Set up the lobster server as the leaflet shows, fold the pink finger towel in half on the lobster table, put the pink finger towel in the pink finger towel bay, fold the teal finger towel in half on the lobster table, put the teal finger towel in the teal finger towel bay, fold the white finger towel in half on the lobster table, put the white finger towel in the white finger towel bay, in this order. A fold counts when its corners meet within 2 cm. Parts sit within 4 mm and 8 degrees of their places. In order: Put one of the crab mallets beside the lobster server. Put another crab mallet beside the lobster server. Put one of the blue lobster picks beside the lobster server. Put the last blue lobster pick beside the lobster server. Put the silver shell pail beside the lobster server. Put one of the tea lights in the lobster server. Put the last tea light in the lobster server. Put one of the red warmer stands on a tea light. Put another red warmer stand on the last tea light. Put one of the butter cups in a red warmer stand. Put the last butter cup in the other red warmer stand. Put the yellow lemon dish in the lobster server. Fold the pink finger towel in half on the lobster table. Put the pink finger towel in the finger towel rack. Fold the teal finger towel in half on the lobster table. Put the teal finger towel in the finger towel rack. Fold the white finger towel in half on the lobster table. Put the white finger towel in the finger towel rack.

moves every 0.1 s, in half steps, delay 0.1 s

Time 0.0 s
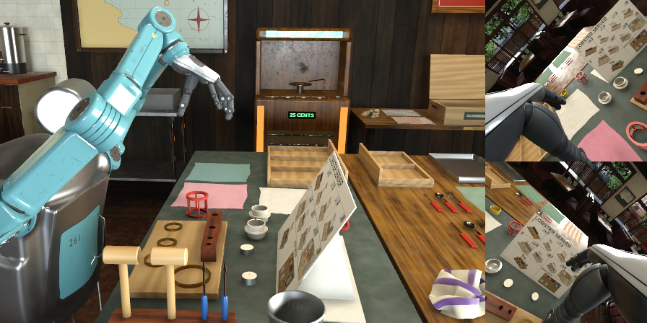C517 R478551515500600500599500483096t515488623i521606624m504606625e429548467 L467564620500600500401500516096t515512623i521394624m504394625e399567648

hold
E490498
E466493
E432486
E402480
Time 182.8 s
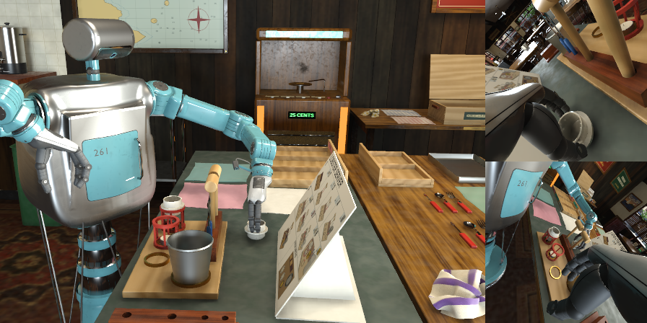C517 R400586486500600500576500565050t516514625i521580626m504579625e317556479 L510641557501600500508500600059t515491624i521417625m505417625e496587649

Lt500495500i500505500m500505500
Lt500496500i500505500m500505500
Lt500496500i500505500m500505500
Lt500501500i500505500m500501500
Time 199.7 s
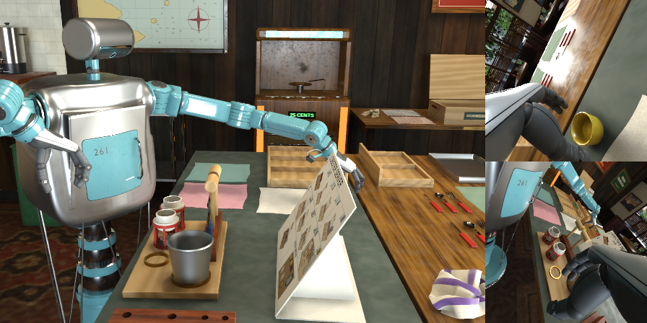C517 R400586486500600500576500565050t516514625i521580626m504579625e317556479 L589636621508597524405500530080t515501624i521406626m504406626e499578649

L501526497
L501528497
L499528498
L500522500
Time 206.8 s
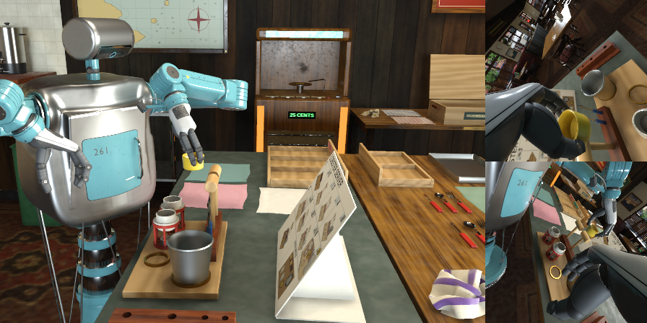C517 R400586486500600500576501565050t516514625i521580626m504579625e317556479 L464585531524596510462500593050t515487624i521422625m503422625e491554603

L439514435498506501500e458476441
L439516437498508501500e457492443
L443526440498508501500
L455548450
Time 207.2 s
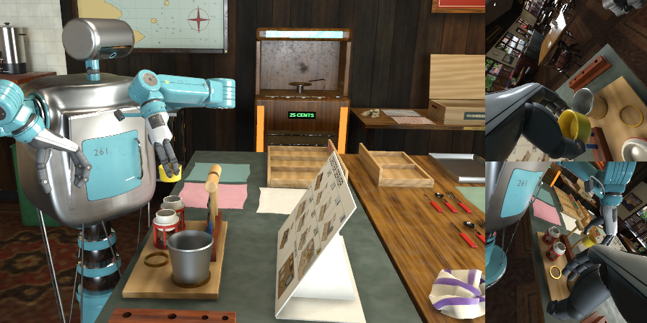C517 R400586486500600500576501565050t516514625i521580626m504579625e317556479 L451589517525597509467500594050t515487624i521422625m503422625e481551590

L468570463500504500500
L481582477
L492586488
L497586492498500501500
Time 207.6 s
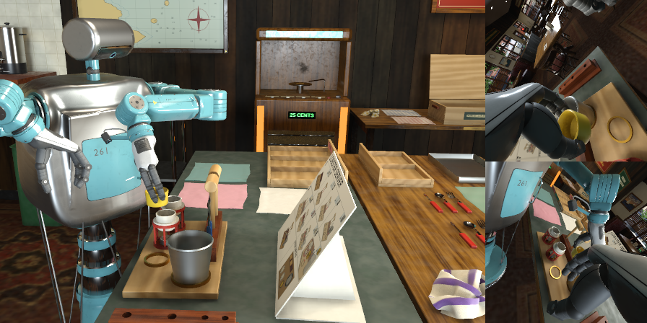C517 R400586486500600500576501565050t516514625i521580626m504579625e317556479 L446606511525596509469499595050t515487624i521422625m503422625e477561585

L497580492t502487498i498508499m501505499
L495562493
L496544495
L497530497
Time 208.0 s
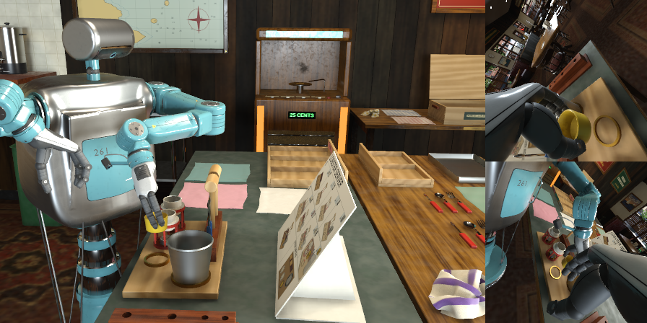C517 R400586486500600500576500565050t516514625i521580626m504579625e317556479 L446619510525597508468500595050t516486624i520422625m504422625e475569584

L497524499t500488499i500508499
L499518498
L499512498
L500506500
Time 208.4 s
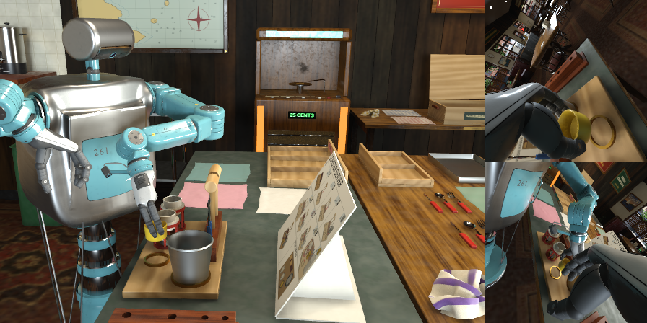C517 R400586486500600500576500565050t516514625i521580626m504579625e317556479 L445623510525597508469500595050t516487624i521422625m504422625e475571584

hold
hold
Lt499487498m501505499
hold
L500502500
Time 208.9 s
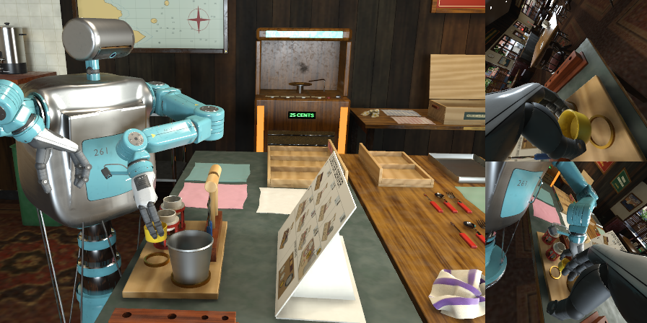C517 R400586486500600500576500565050t516514625i521580626m504579625e317556479 L445624510525597508469500595050t516487624i521422625m504422625e475571584

L500508500e498516501
L500516500e497526503
L500524500e495530504
L498528501e495526504
